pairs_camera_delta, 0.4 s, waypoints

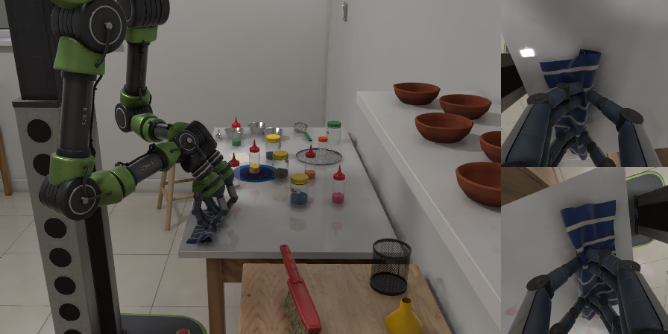R -112 157 1488, 3 93 37, -97 -6 23, 5, tips 0 -11 145, 12 10 147, -12 12 146. L -89 126 1567, 3 93 37, 97 6 -22, 6, tips 0 12 145, 12 -12 146, -12 -11 146. Base. Camera 728, -1 -93 -37

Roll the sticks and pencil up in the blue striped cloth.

R: position x=+0 y=-3 z=-2 rotation rx=+0.0 ry=+0.7 rz=-1.5 grip=-1 thumb thumb_x=+0 thumb_y=+0 thumb_z=+0 index index_x=+0 index_y=-1 index_z=-1 middle middle_x=+0 middle_y=-1 middle_z=+0 | L: position x=+1 y=-4 z=-1 rotation rx=+0.0 ry=+0.7 rz=-1.7 thumb thumb_x=+0 thumb_y=+0 thumb_z=+0 index index_x=+0 index_y=+0 index_z=+0 middle middle_x=+0 middle_y=-1 middle_z=+0 | base forward=+0 left=+0 turn_left=+0.0
